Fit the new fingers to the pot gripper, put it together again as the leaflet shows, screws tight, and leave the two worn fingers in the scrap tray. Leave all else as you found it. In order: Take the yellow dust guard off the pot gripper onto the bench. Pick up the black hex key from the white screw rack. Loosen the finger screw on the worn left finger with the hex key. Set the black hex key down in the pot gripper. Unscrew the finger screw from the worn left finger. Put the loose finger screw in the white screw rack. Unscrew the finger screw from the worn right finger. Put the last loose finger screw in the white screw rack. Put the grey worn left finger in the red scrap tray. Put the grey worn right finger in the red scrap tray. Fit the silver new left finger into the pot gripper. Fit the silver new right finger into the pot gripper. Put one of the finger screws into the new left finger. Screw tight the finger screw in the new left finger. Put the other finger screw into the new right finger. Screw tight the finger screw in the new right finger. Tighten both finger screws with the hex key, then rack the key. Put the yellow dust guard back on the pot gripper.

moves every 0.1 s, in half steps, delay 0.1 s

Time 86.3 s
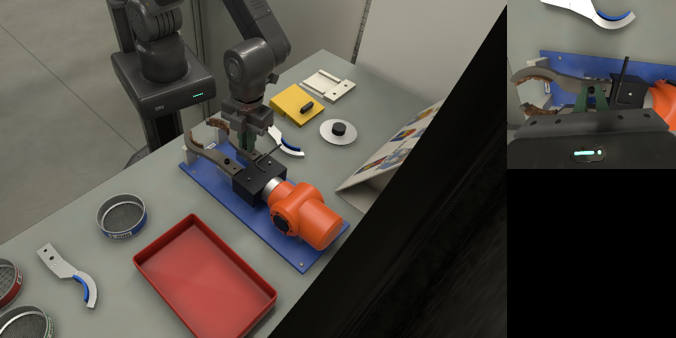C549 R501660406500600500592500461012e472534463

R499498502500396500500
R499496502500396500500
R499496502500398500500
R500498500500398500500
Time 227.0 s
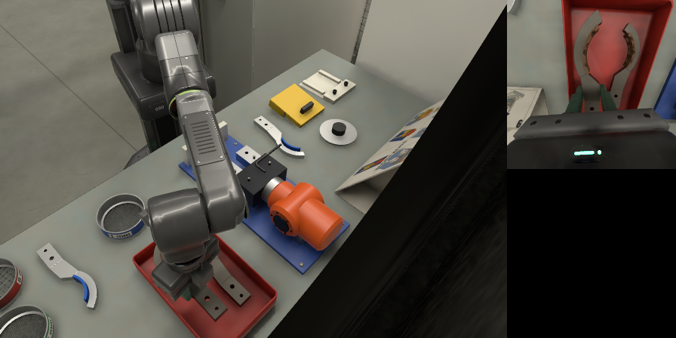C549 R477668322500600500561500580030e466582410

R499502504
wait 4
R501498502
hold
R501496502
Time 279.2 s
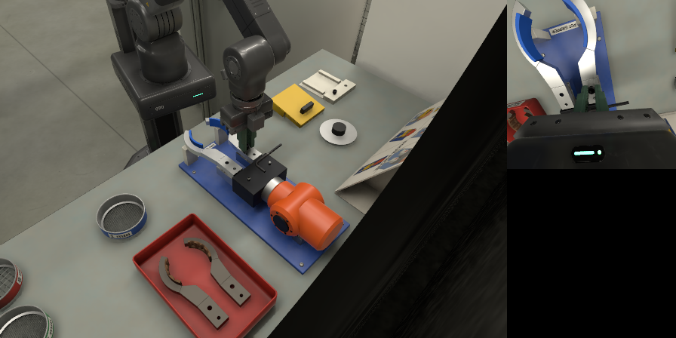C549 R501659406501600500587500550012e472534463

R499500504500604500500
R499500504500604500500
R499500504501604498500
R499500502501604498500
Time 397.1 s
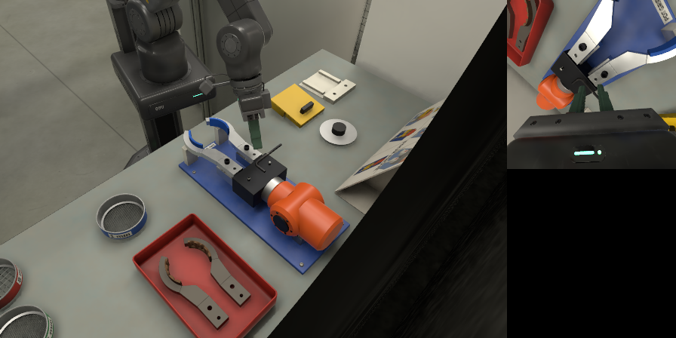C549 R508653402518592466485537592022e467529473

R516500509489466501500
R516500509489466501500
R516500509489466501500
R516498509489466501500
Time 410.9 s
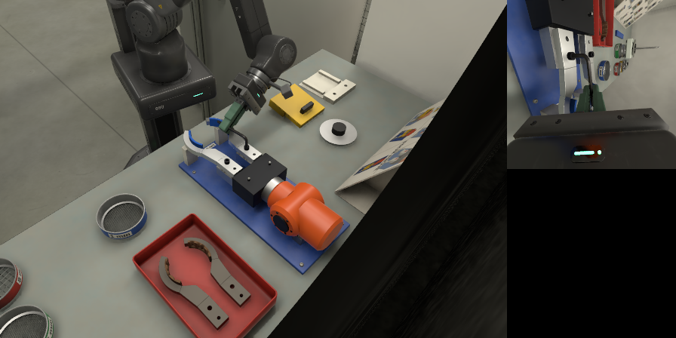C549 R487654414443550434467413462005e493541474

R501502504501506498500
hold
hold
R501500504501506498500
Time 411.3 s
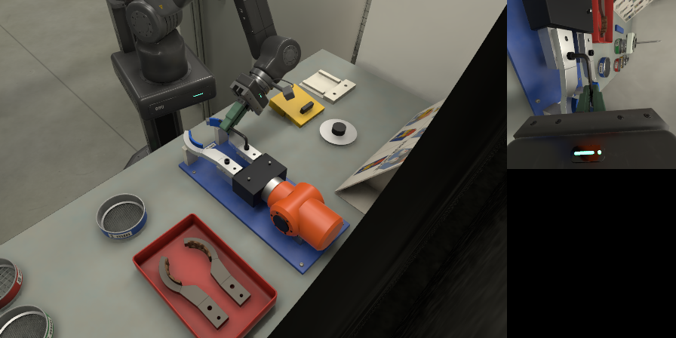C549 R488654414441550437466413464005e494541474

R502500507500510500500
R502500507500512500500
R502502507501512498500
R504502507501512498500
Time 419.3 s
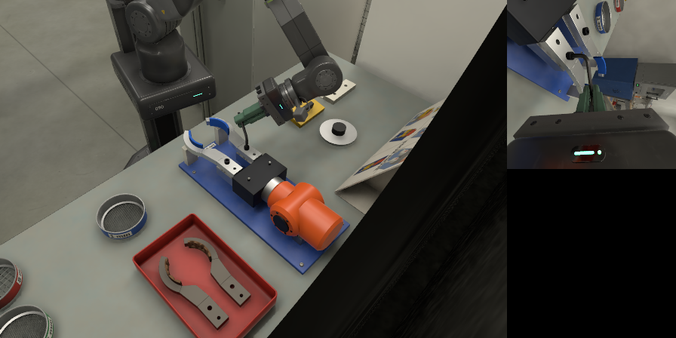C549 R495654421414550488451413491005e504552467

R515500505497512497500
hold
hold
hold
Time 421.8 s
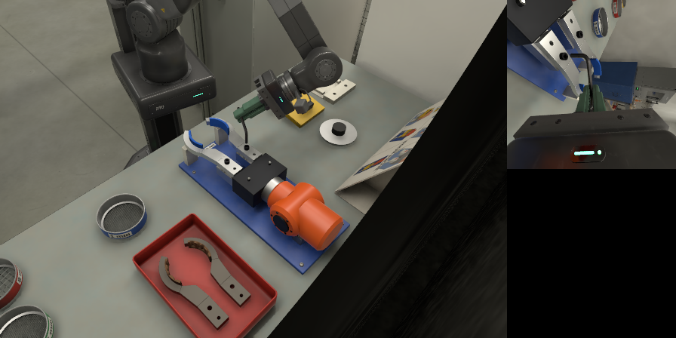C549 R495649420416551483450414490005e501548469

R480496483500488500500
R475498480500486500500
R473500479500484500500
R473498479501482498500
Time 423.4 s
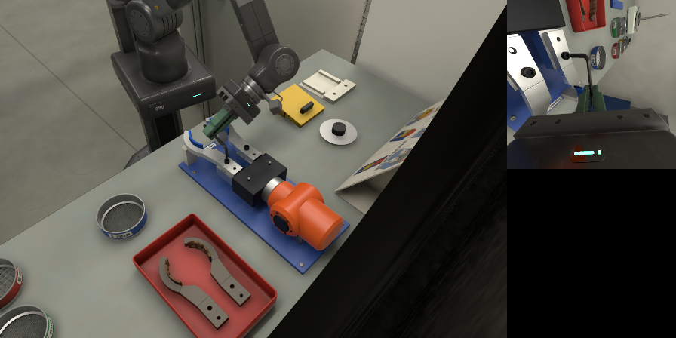C549 R478650405430552451459414469005e489541466

R498504501
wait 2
R499500502
hold
R499502502
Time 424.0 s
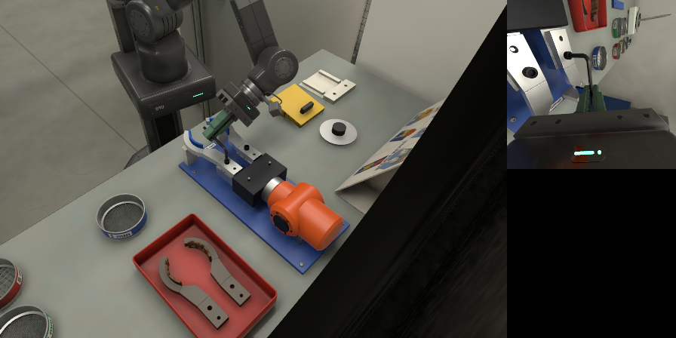C549 R478652406430552451459414469005e489542466

R498502501
R498502501
R498502501
R498504501
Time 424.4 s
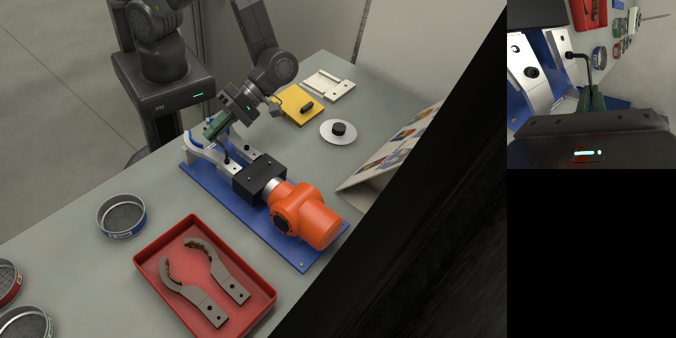C549 R478652406430552451459414469005e490542465

R498504501
hold
R498502501
hold
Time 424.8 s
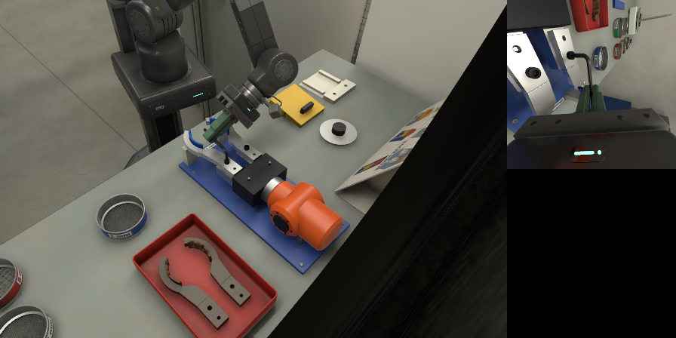C549 R478653406430552451459414469005e490542465

hold
hold
R501500504502506501490
R502500507502512501500
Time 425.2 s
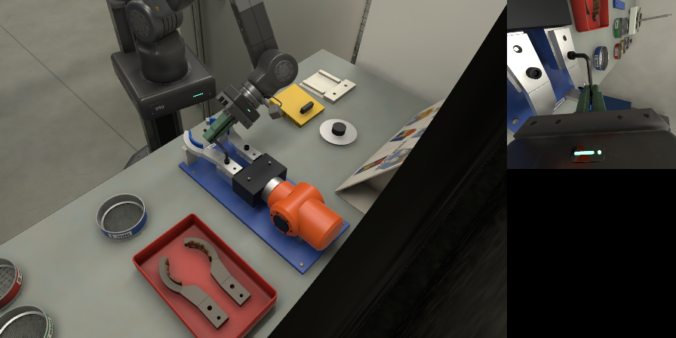C549 R478654406429552452459414469005e490543465

R504500507501514498500
R504500507501514498500
R504500507500514500500
R504500507500514500500
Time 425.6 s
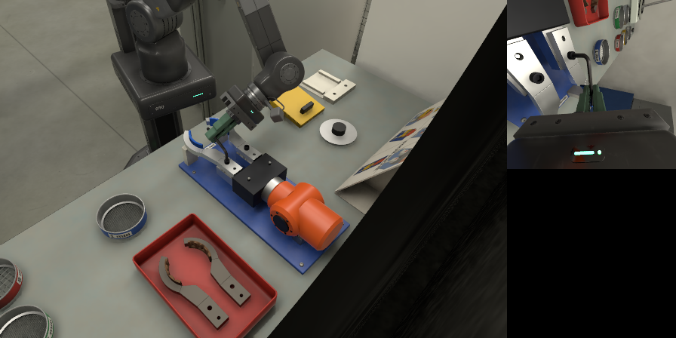C549 R479654407425552459455415473005e492544464

R504500507500514500500
R504500507502514501500
R504500507502514501500
R506500508501514498500
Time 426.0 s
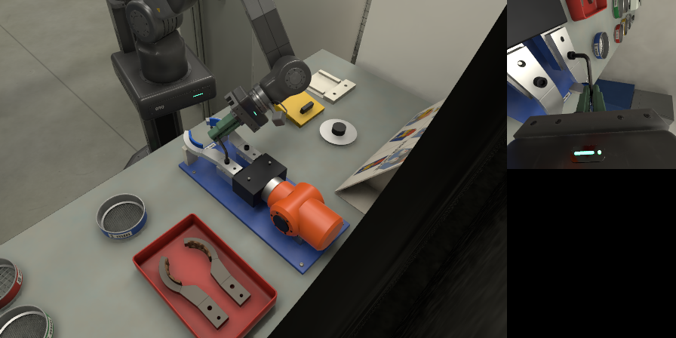C549 R481654408421552467453414478005e494546463

R506500508501516498500
R507500506500514500500
R507500506500514500500
R507500506501514498500
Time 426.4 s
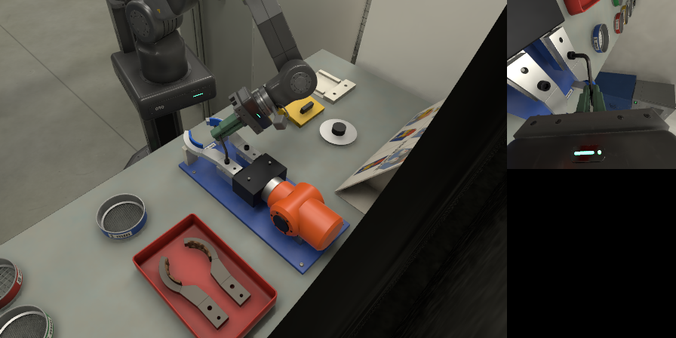C549 R482654409418552476451414483005e496548462

R507500506501514498500
R507500506500516500500
R507500506500516500500
R507500506501516498500
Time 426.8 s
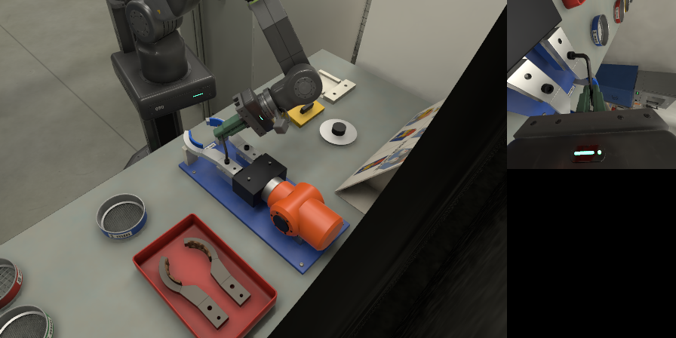C549 R484654409416551485450414488005e497550460

R507502506501514498500
R508502507500514500500
R509500505500516500500
R509502505499516498500
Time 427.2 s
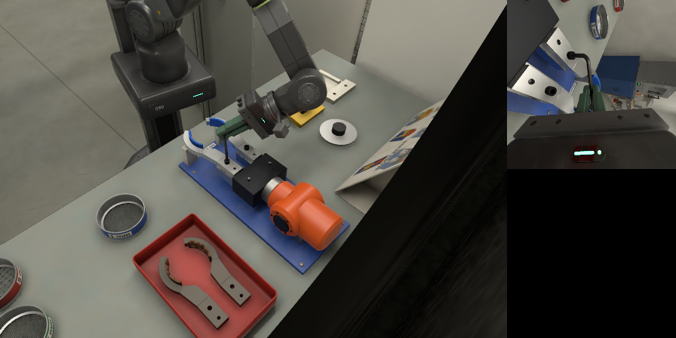C549 R485654410414551493449414493005e498552458

R509502505499516498500
R509502505499516498500
R510500503500516500500
R510500503500516500500
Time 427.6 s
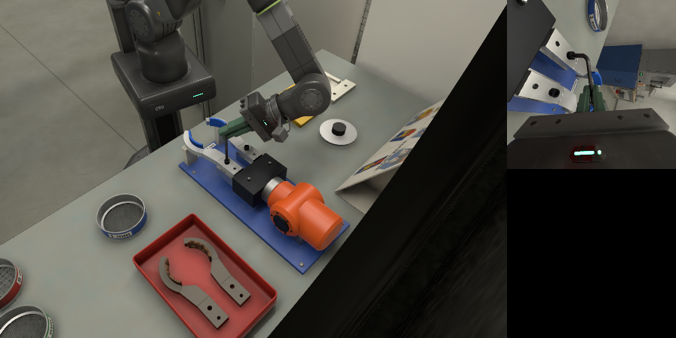C549 R487654410414552502448414498005e499554456

R510502503499514498500
R511502503499514498500
R511502503498516499500
R512502502498516499500
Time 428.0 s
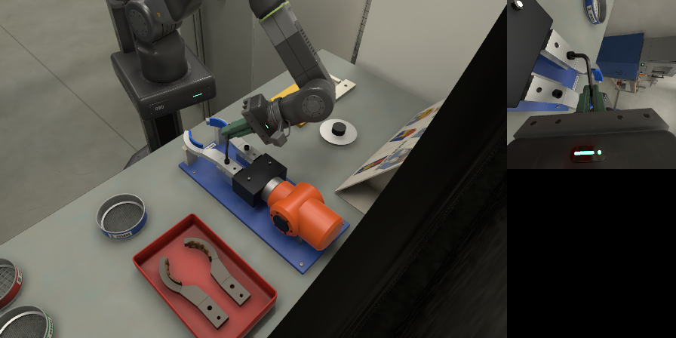C549 R488654411415551511449414503005e499556454

hold
R506502502
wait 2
R508502502499506498500
R510502501499512498500
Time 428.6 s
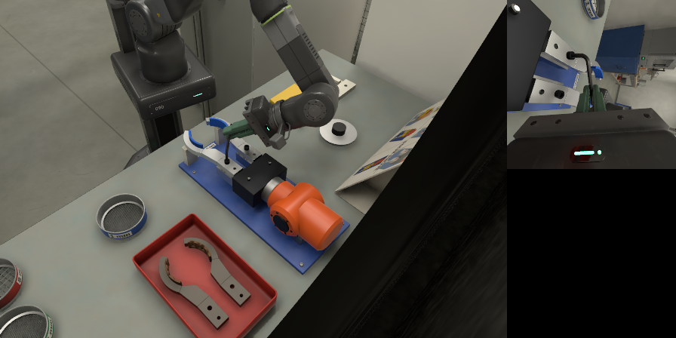C549 R489654411415551516449414506005e500557452

R512502502499514498500
R513502500497514497500
R513502500496512499500
R513502500498512499500
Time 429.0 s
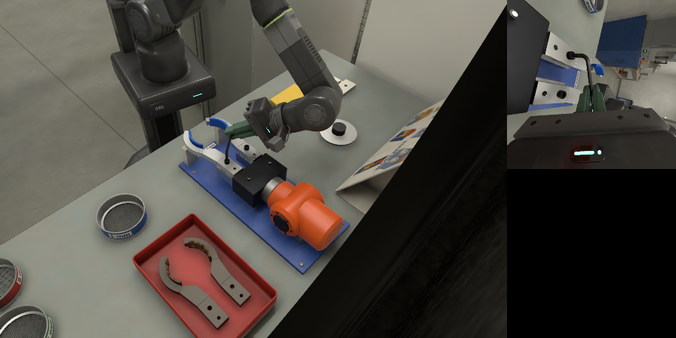C549 R490654411417551523449414510005e500559450

R513502500499514498500
R513502498497514497500
R513502498496512499500
R513502498496512499500
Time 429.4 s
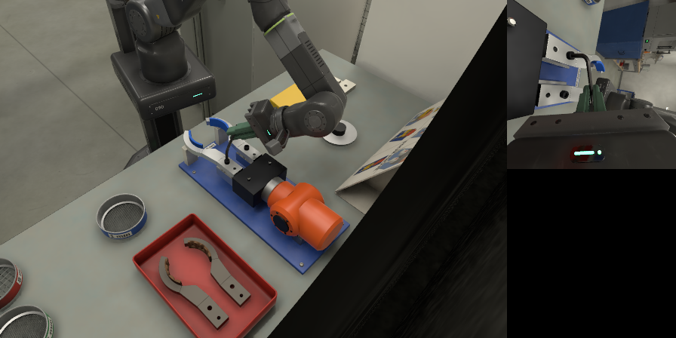C549 R492654411419551530451414514005e500560448

R513502498496514499500
R514502496496514499500
R514502496496514499500
R514502496497512497500
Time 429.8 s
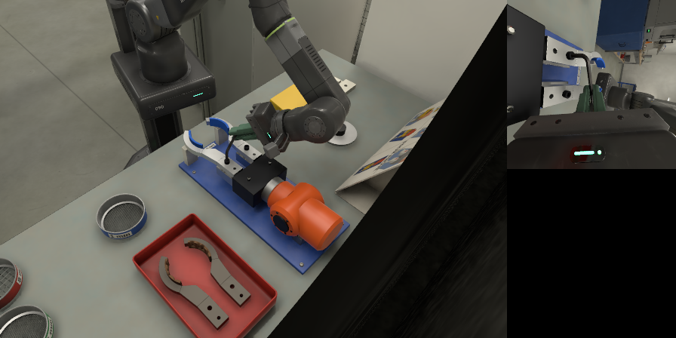C549 R493654411422551537452414518005e500562446

hold
R509502497496504499500
hold
hold
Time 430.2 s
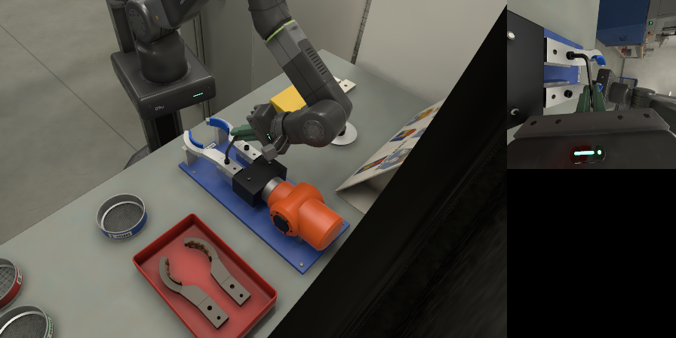C549 R494654410424551540453414521005e499563445

R502502499496496499500
R500502500496492499500
R496502501496488499500
R493502502499488498500
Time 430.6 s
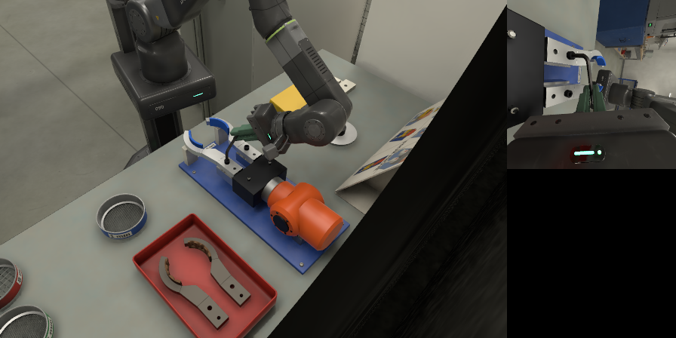C549 R494654410423551538453414520005e500563445

R491500502499488498500
R491500502500488500500
R493500502500492500500
hold
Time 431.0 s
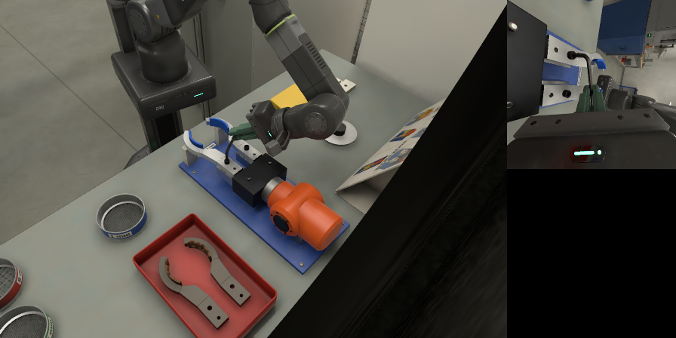C549 R492654411420552531451415516005e500561448

hold
hold
R498498501501500498504
hold
R498494501500500500500
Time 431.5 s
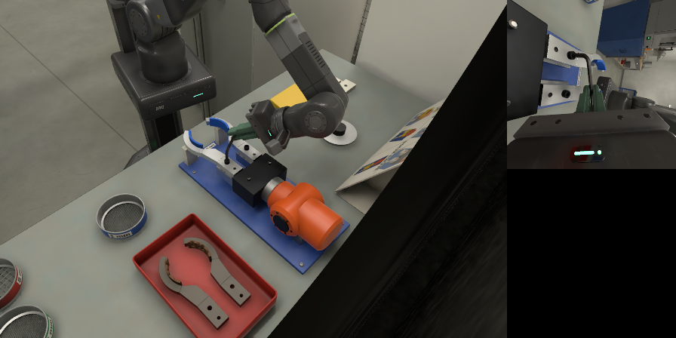C549 R492654411420552530450415516005e500560448

R498492501
R498490501
R498486501
R501478504
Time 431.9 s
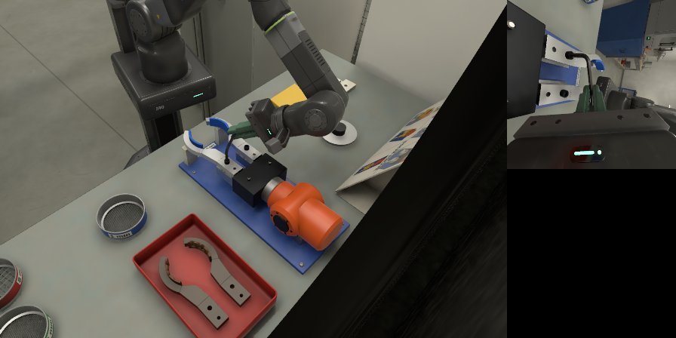C549 R492653411420552530450415516005e499559448

R503472509
R511476520495502494500
R518484530493504488500
R524492539491506483500
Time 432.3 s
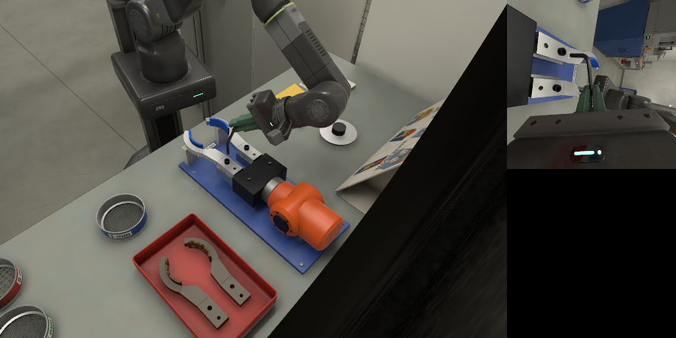C549 R493648413421554530449416517005e498556451

R527500544489506482500
R528504544489506482500
R530504547488506484500
R530504545488506484500
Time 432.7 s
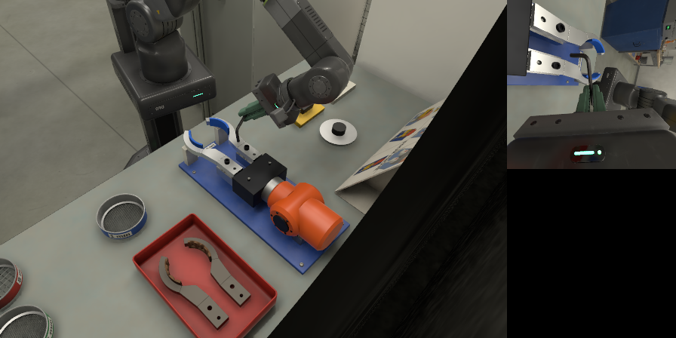C549 R499648421430565528440424526005e495549459

R528504546488504484500
R528502544488504484500
R528504544488504484500
R528504544488504484500
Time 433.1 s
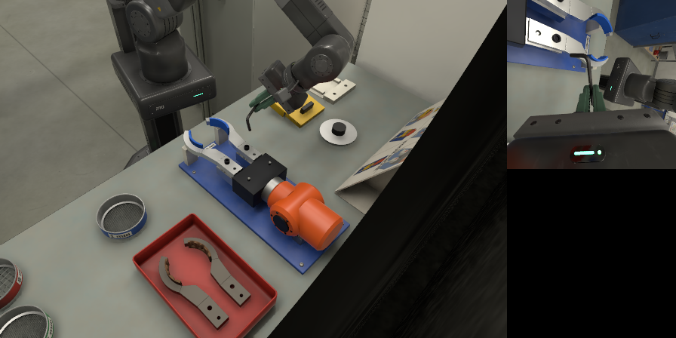C549 R506649431439575524433434534005e493544467

R528504544488504486500
R528504544486504485500
R530504545486504483500
R528504544488504484500
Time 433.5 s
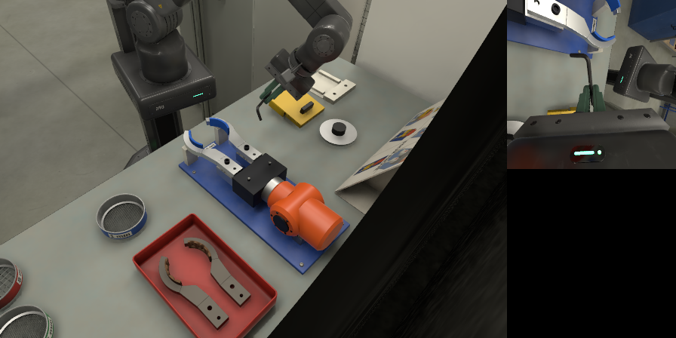C549 R513650440448583517427446542005e491539475

R529504542488504486500
R529506542486504485500
R529508542486502483500
R529508542488502484500
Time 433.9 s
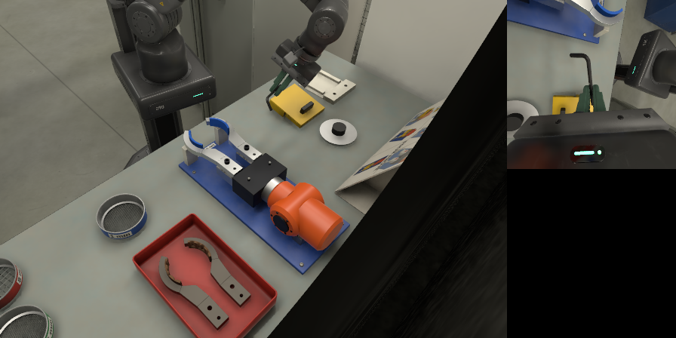C549 R520651449457590510424459549005e489536483

R528508544488502484500
R528508544488502484500
R528508544488502484500
R529510542488502484500
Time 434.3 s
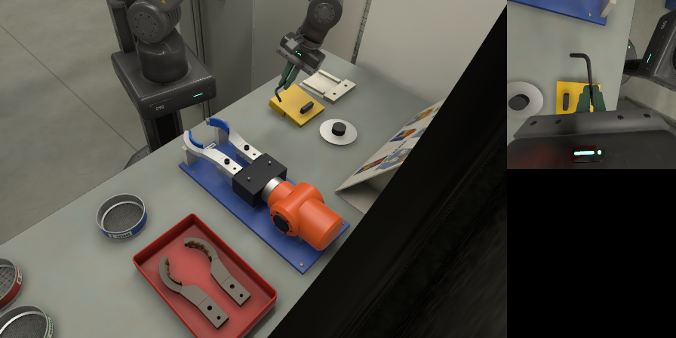C549 R527653459468595501420473554005e487533490

R530512540489502482500
R530512540489502482500
R529510542489500482500
R529510542491500481500
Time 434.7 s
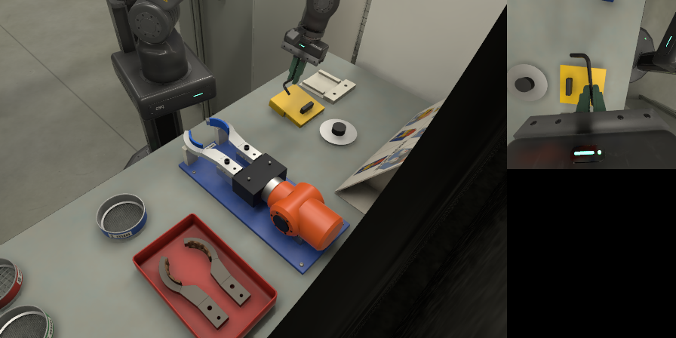C549 R534656467480598493419488557005e486532497

R529510542492502479500
R529512542494502479500
R529512542494500479500
R530514540494502479500
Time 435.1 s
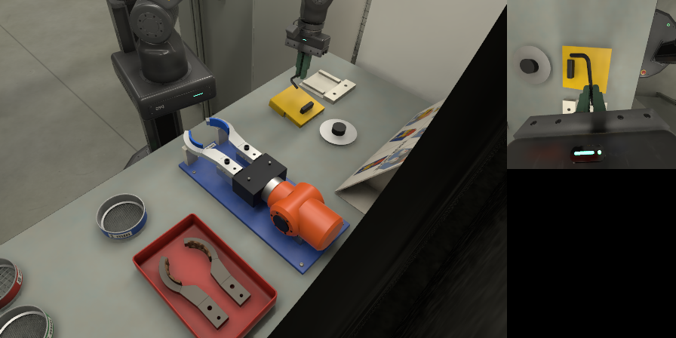C549 R541659477494599486418503558005e486532502

R532512541494502477500
R531512543494502477500
R530512540497500476500
R524510532498500480500
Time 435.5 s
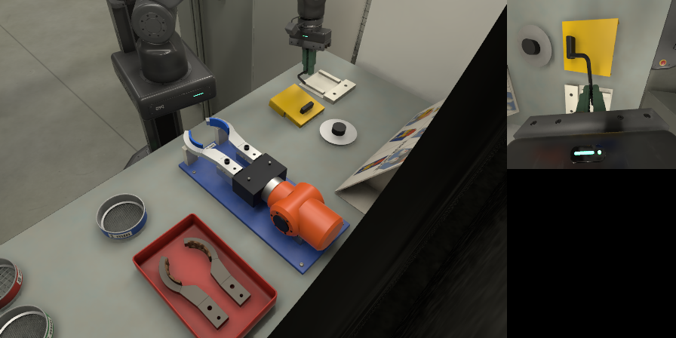C549 R548662486509598481421519558005e487532508

R518506524500502485500
R516506522500502487500
R515506519500500487500
R513506519500500487500
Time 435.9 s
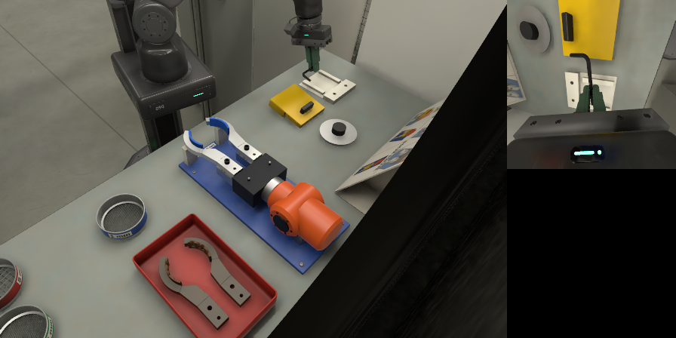C549 R553664492521596479425529559005e488533511

R515506521500502485500
R515506521500502485500
R513506521500502487500
R512504516499500489500
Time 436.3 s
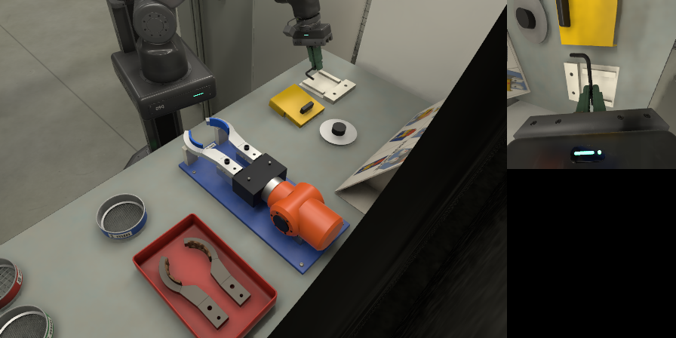C549 R557665496530593479428537559005e490534513

R510504516501500490500
R511504514501502490500
R509504513501502490500
R511502514501500490500
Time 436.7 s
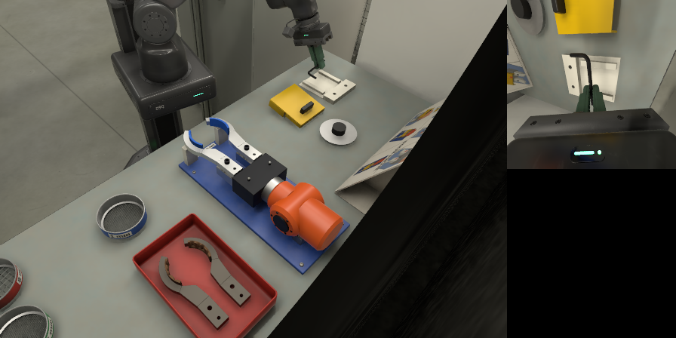C549 R559666500537590478432542560005e492535513

R509504513500500492500
R507504511500502492500
R507506511500502492500
R508506509502500492500
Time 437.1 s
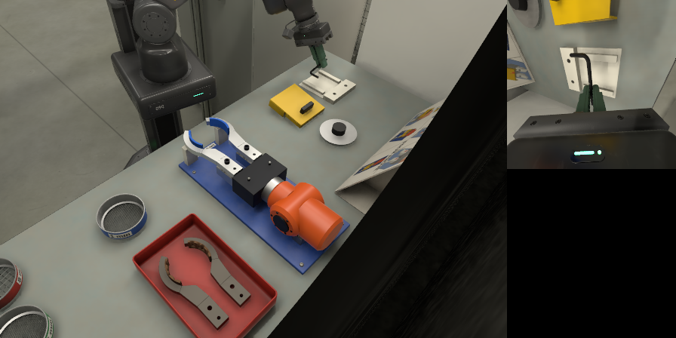C549 R561668503542588477435547560005e494537512

R508508509503500490500
R506508508501502490500
R505508510500502492500
R503514509
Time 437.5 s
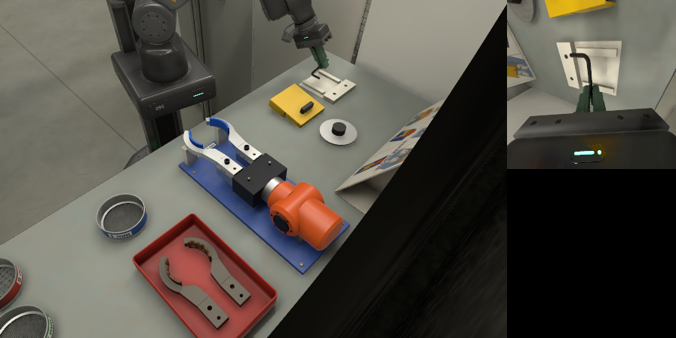C549 R563669505548585477439551561005e497538510

R504520507
R501522504
R499518502
R498510499
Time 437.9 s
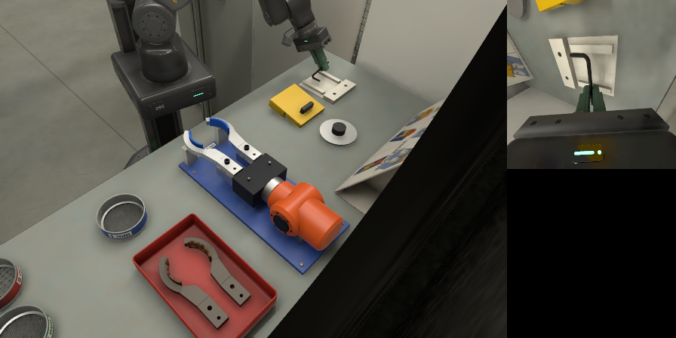C549 R564674507549584477440551562005e501541510

hold
hold
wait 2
R497500497
R497504497
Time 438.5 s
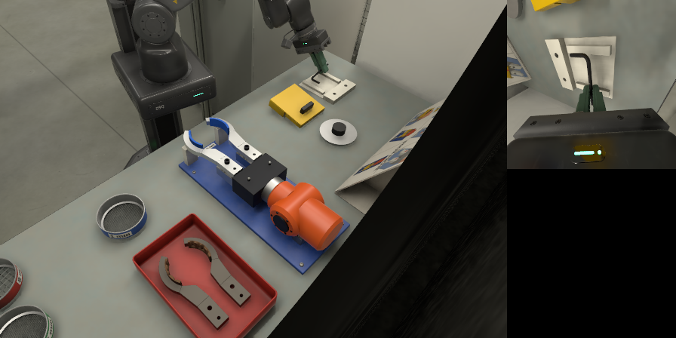C549 R564675507549584477440551562005e502542510

R497506497
R496506499
R494506498
R496506499
